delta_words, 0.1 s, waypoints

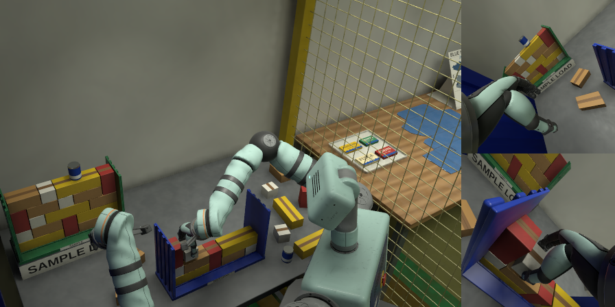R -70 1053 997, 0 100 0, -53 -1 85, 45, tips 13 9 104, 18 67 105, 4 67 105. L -264 911 829, 0 100 2, 65 1 -76, 63, tips 13 -2 105, 18 -77 105, 3 -77 105. Base. Camera 1188, 3 58 82, 100 -5 0

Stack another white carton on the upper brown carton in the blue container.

R right 2 away 2 close 15t501518497i500489498m500493498 L away 1 tipleft 1 close 1i500500500m500500500 B500500500
